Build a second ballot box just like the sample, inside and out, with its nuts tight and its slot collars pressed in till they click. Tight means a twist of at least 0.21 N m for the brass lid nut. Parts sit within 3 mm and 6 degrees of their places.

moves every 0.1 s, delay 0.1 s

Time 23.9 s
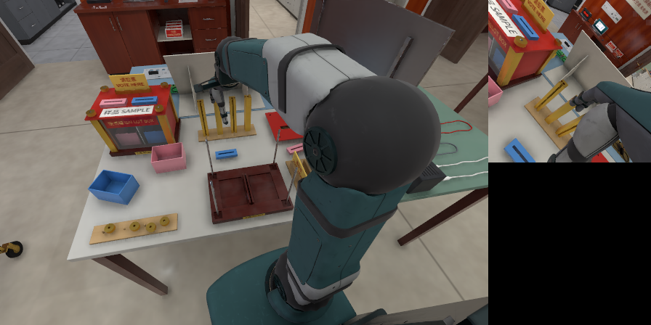C550 R479601390500600500464500593096t515488623i521606624m504606625e525531284 E479550

hold
R500499500
R500496500e500496500
R500492500e500491500
R500488500e500487500
R500485500e500484500
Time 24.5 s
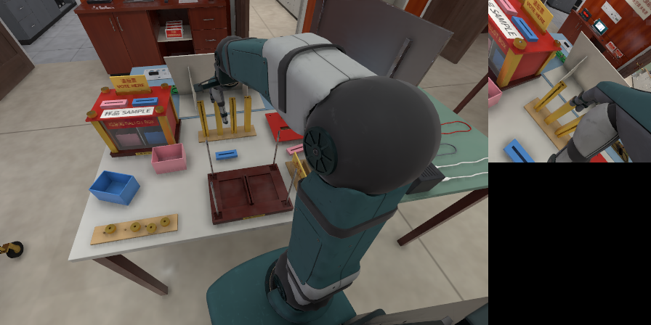C550 R479601390500600500464500593096t515488623i521606624m504606625e525531284 E479550

R500481500e500481500
R500477500e500479500
R500474500e500479499
R500475500e500479499
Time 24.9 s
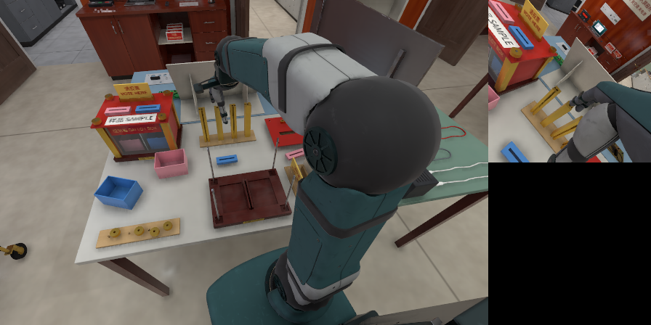C550 R479600390500600500464500593096t515488623i521606624m504606625e525530283 E479550

R501478500e500479500
R500479500e500479500
R500480500e500480500
R500481500e500480500
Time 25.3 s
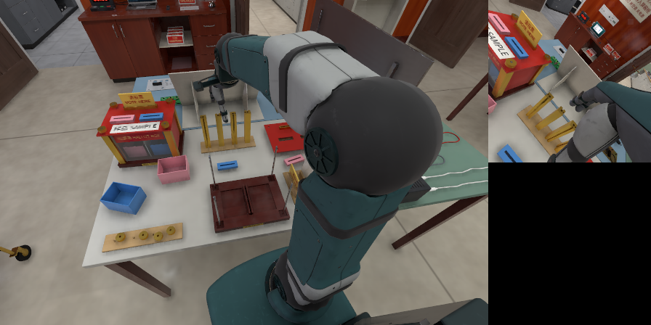C550 R479599390500600500464500593096t515488623i521606624m504606625e525530283 E479550

R500480500e500480500
R500480500e500480500
R500479500e500480500
R500480500e500480500
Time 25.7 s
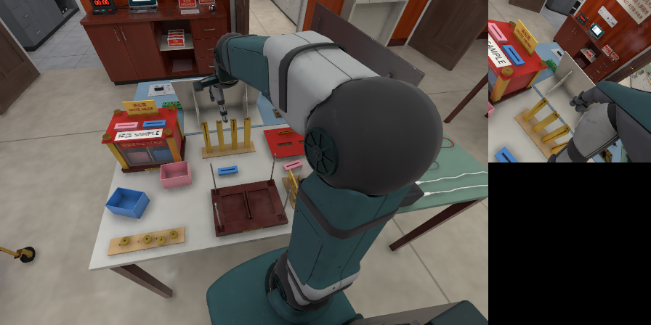C550 R479599390500600500464500593096t515488623i521606624m504606625e525530283 E479550

R500481500e500480500
R500481500e500480500
R500479500e500480500
R500480500e500480500
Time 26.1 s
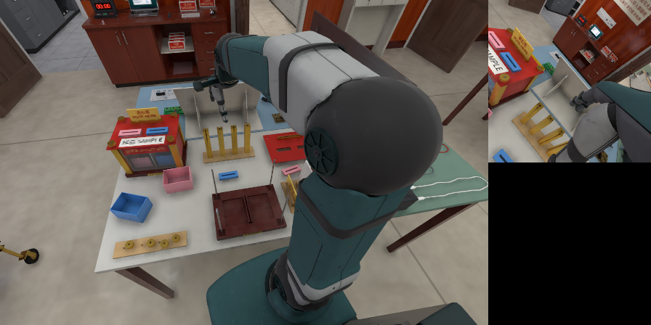C550 R479599390500600500464500593096t515488623i521606624m504606625e525530283 E479550

R500481500e500480500
R500480500e500480500
R500480500e500480500
R501479500e500480500
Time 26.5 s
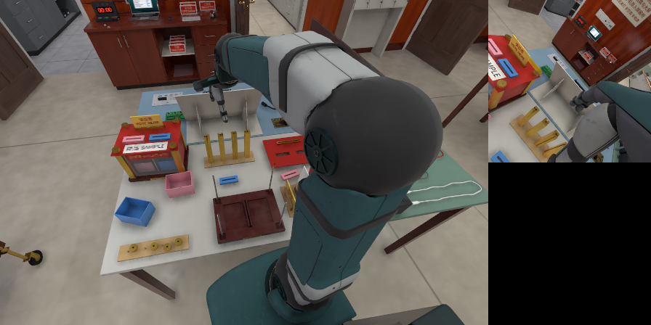C550 R479599390500600500464500593096t515488623i521606624m504606625e525530283 E479550

R501480500e500480500
R500480500e500480500
R500481500e500480500
R500481500e500480500
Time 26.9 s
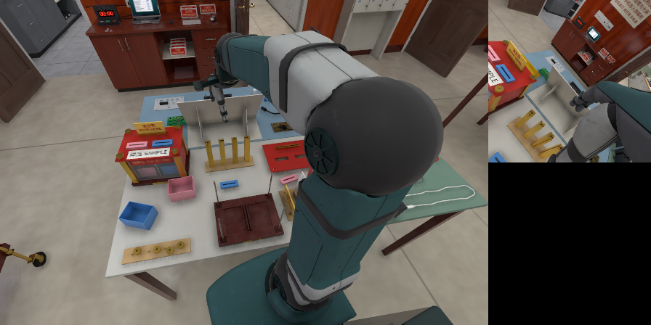C550 R479599390500600500464500593096t515488623i521606624m504606625e525530283 E479550

R500480500e500480500
R500480500e500480500
R500480500e500480500
R500480500e500480500
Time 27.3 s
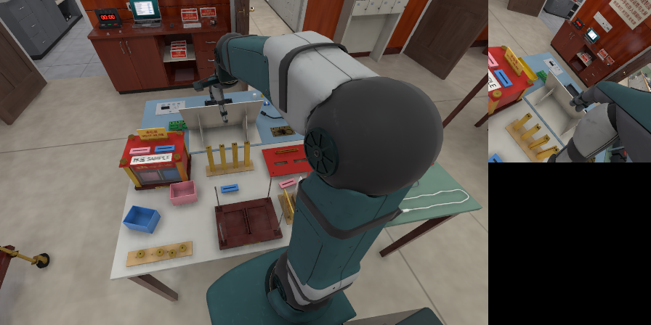C550 R479599390500600500464500593096t515488623i521606624m504606625e525530283 E479550

R500480500e500480500
R500481500e500480501
R500484500e500480501
R500489500e500483501
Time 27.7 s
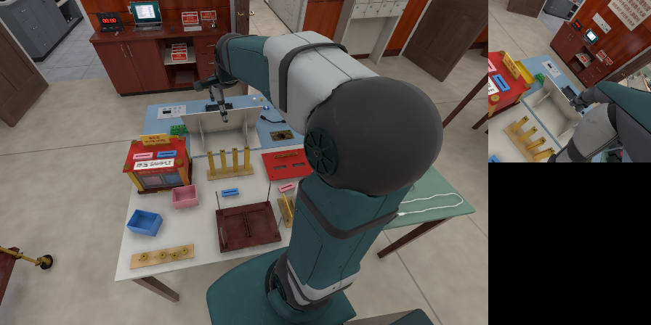C550 R479599390500600500464500593096t515488623i521606624m504606625e525531283 E479550

R500493500e500489501
R500496500e500495500
hold
hold
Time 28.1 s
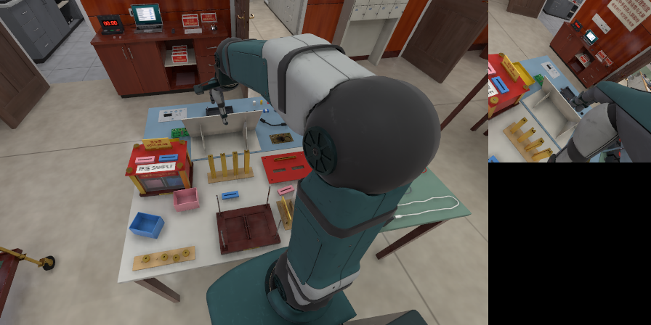C550 R479601390500600500464500593096t515488623i521606624m504606625e525531284 E479550

hold
E512509
E537529
E564549
E578560
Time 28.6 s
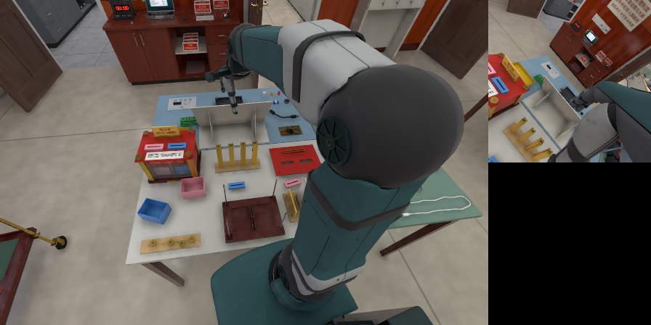C555 R499599393500600500476500597096t515488623i521606624m504606625e531530281 E486556

E568552
hold
hold
hold
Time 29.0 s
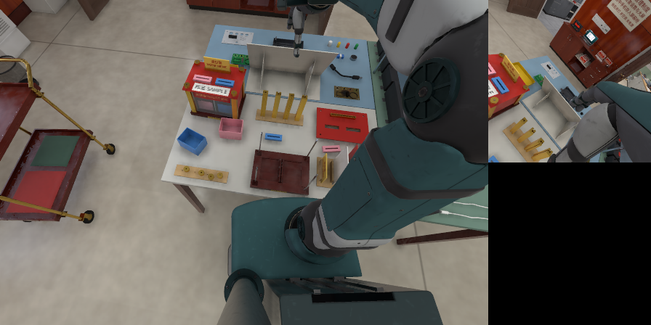C565 R536596391500600500499500600096t515488623i521606624m504606625e542527276 E500566

hold
hold
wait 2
Rt500510501m500489500
Rt499516502i501491502m500480501
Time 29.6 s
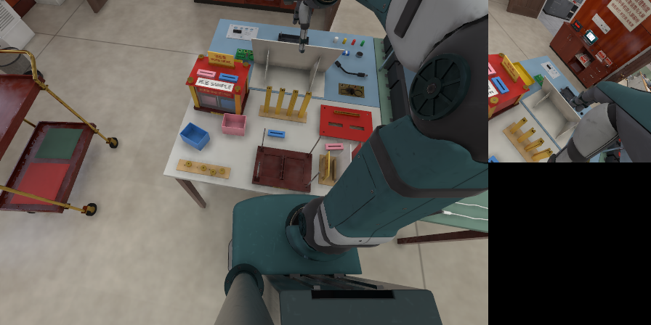C566 R537596391500600500499500600096t515491624i521606624m504603625e542527276 E500566

Rt499528502i501481504m499482501
Rt500528500i503480504m499481498
Rt501521499i502480502m500481497
Ri501480500m501482496
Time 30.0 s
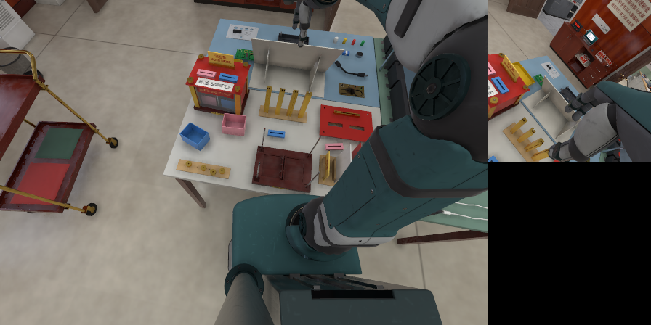C566 R537596391500600500499500600043t515522625i524583629m503577624e542527276 E500566

Ri499480498m501483494
Ri498481497m501484493
Ri498481495m501484492
Ri498482494m501485491
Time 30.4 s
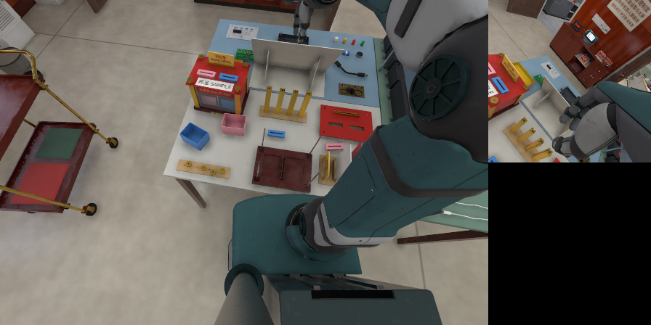C566 R537596391500600500499500600015t515526624i522557626m505555616e542527276 E500566

Ri498485494m500486490
Ri499490495m500488489
R499501500500499500500i499494496m500489488
R494506501499495498500i499497496m501490487
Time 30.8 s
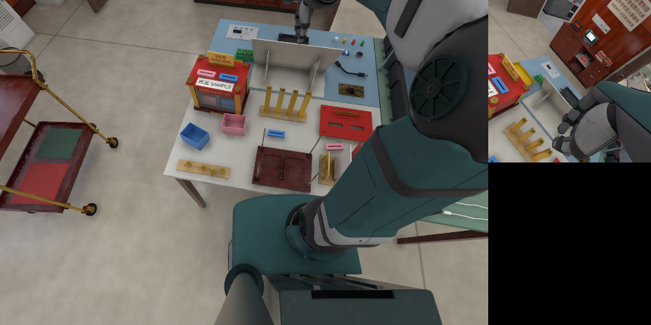C566 R537596391500600500499500600000t515526624i521542619m505540604e542527276 E500566

R487513502498490495500i499497497m500491487
R476522503497482491500i500497496m500493486
R465530503496475488500i500497496m500496489
R459535503496472487500i500497496m500499491
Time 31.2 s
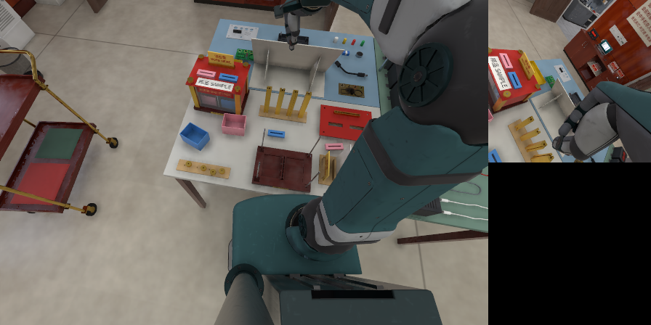C566 R530604392510599497479505598000t515526624i520537614m505529587e541527279 E500566

R457536502496470487500i499497495m500501493
R455536500497469487500i499497495m500502494
R454536499498468487500i500498495m500502495
R454535497498468488500i500498495m500502495
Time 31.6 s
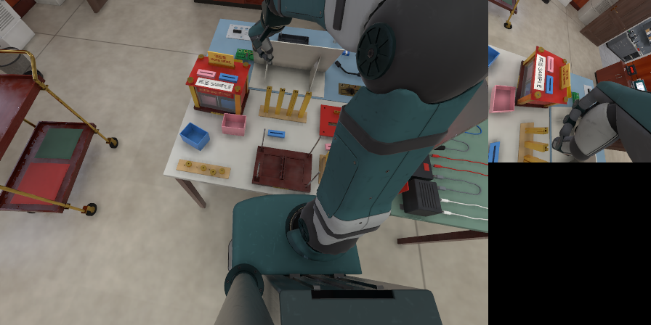C566 R511621393533594504435520574000t515526624i519534608m505530577e535531293 E500566

R453534496498469488500i500497495m500503495
R453533495498468488500i500497494m500503495
R453533493499468489500i500498494m500503496
R453533491499468489500i500498495m500503496
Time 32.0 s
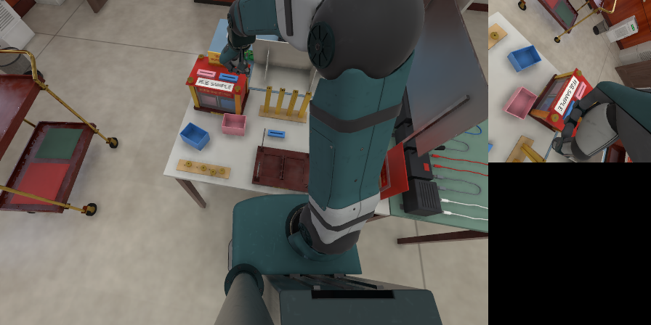C566 R492636392545587520414536535000t515525624i519531601m505534570e526537303 E500566

R453532490499468490500i499499495m500504496
R452531489499468490500i499499494m500504496
R453531487500469491500m500504497
R453531485500469491500i500499494
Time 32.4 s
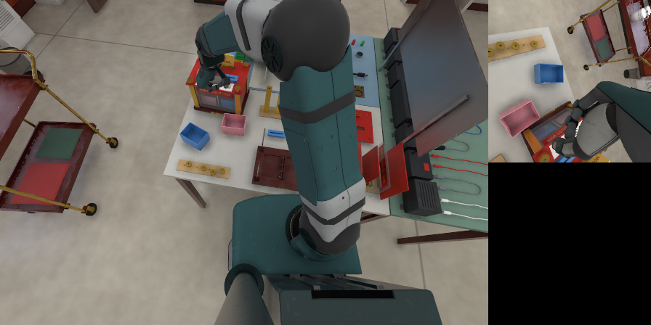C566 R472650388543581541414550491000t515525624i518530595m505539565e514544310 E500566

R454529484500469492500i500499494m500501499
R455528483500469492500i500500494
R456528481500470493500i500500495
R456528479500471493500i500500495
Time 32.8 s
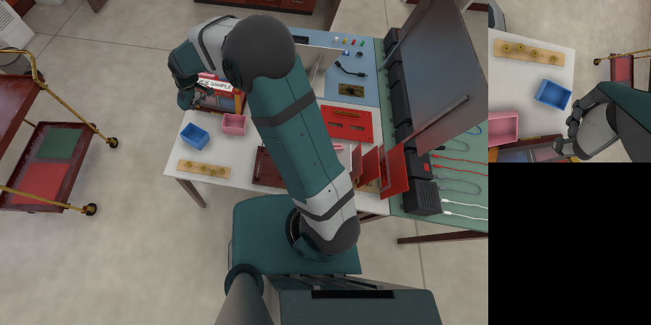C566 R452662382529576558434560455000t515525624i519530588m505540564e501554313 E500566

R457528478500470493500i500500495
R458527477500471494500i500501495
R459526476500472494500i501501495
R460525474500472494500i501501495
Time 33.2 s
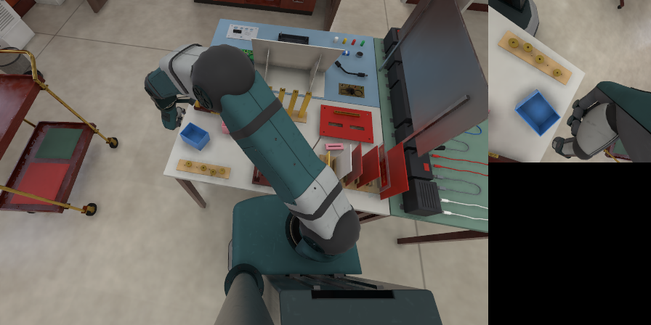C566 R432674372509575566466565432000t515526624i519531581m505540564e488564312 E500566

R461525473500472495500i500502495
R461525471500472495500i500502495
R463525470500472495500i500502496
R464525469499473496500i501502496
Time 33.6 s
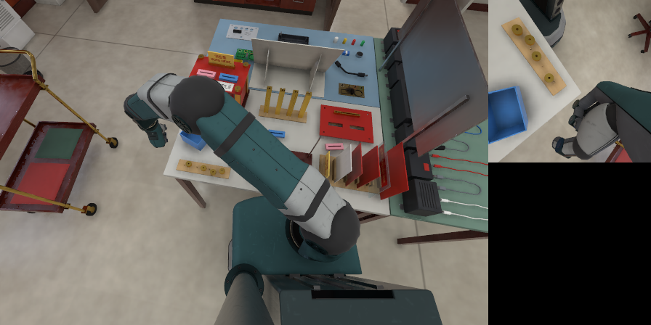C566 R415686360486575564503565424000t515526624i519533574m505540564e478576308 E500566

R465524467499473496500i501503496
R467524466499473496500i500503496
R468524466499474496500i500503496
R471522466499476497500i500503496
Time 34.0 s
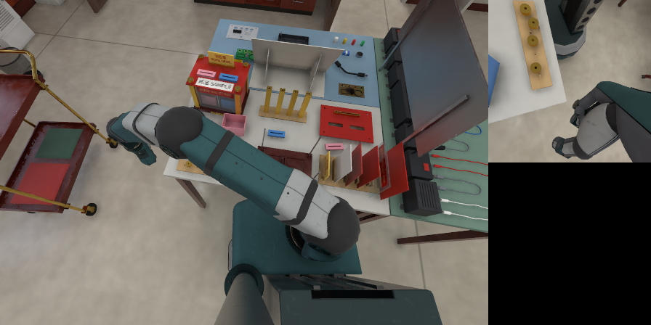C566 R399696345468578554537563432000t515526624i520537569m505540564e468589302 E500566

R474520468499478497500
R481514476499484498500
R489509485500490499500
R495504493500495500500
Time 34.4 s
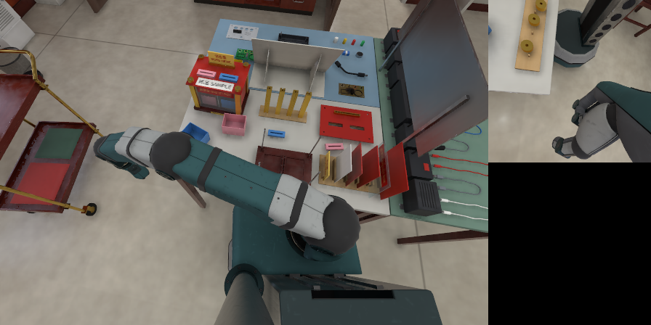C566 R390703334458580543556560443000t515526624i520539566m505540564e464598297 E500566

R499501498500498500500
hold
Rt500501500
R500500500
Rt500501499
B501500496
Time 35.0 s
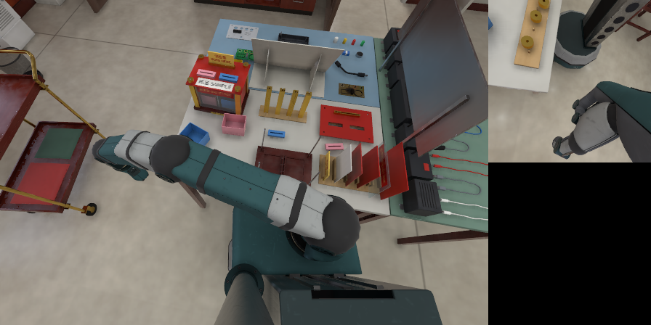C566 R390704333458580542557560444000t515527624i520539566m505540564e464599296 E500566

B504500485
B507500468
R501500503 B510500453
B513499441
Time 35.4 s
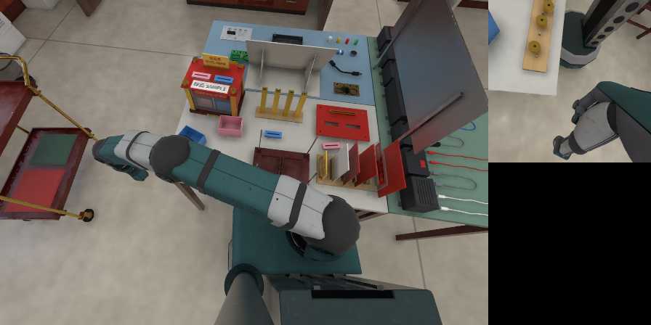C566 R390704333458580543557560444000t515527623i520539566m505540564e464599297 E500566

R501500501 B515499434
R501500501 B516499432
B515499434
R501499500t500499500 B514499440
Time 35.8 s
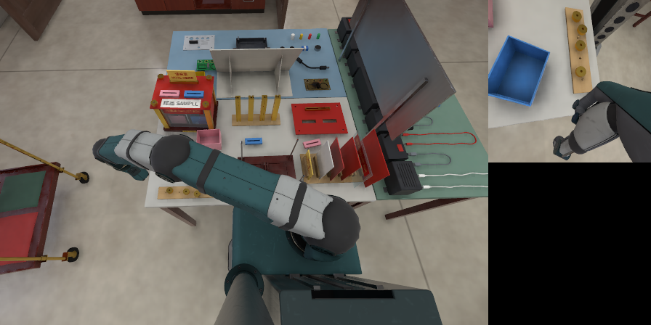C566 R390704333458580542557560444000t515527623i520539566m505540564e465599299 E500566

B512499450
R500499499 B508500463
B504500479
R499500497 B499500491
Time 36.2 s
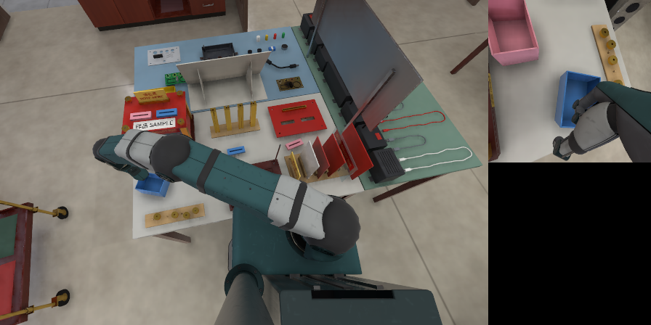C566 R390704333457580542557560443000t515526623i520539566m505540564e464599296 E500566

R499500497 B491500488
B480500474
R501499500 B469501459
B459502446
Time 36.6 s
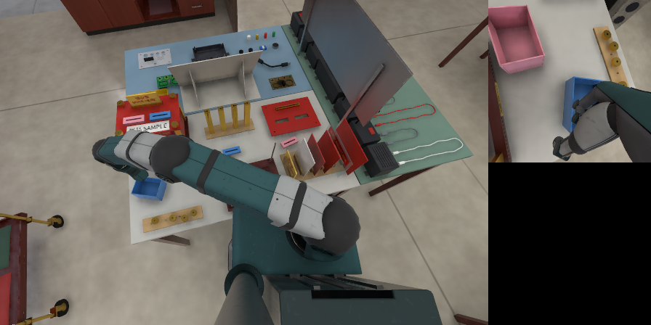C566 R390704333458580542557560443000t515526623i520539566m505540564e465599295 E500566

R501499500 B452503437
B448503432
R500500501 B446503430
R500500501 B446503429
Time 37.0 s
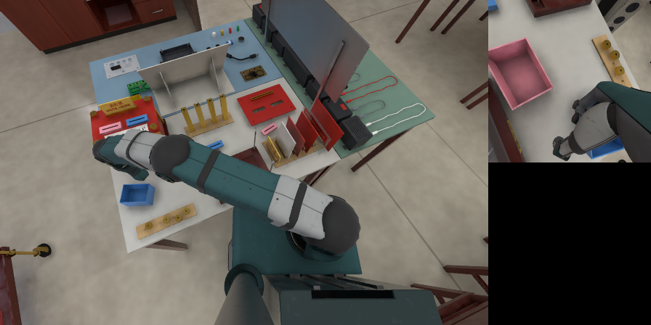C566 R390703333457580542557560444000t515526623i520539566m505540564e465599296 E500566

B448503432
B454503440
R500500500 B462502451
B471501464
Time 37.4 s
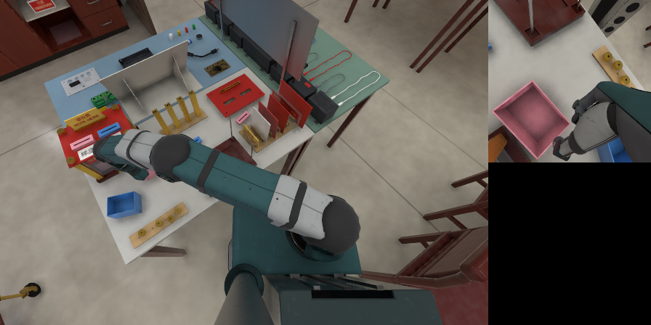C566 R390703334457580543557560444000t515526623i520539566m505540564e464599297 E500566

R499500499 B482501478
hold
R500501500
hold
